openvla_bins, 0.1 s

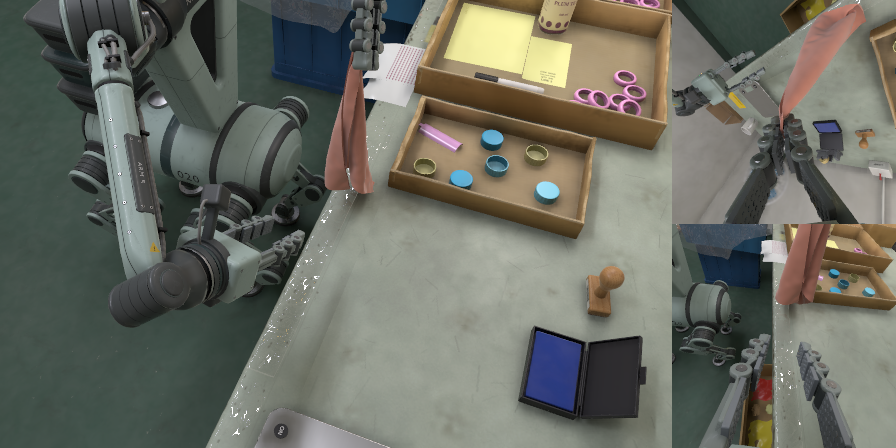R -78 14 767, 42 -22 88, 86 41 -30, 37. L 38 -209 713, -5 97 23, 62 -15 77, 2. Camera 1500, 0 -60 -80

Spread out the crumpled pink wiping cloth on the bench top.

128 128 128 128 128 128 81 128 128 128 128 128 128 0
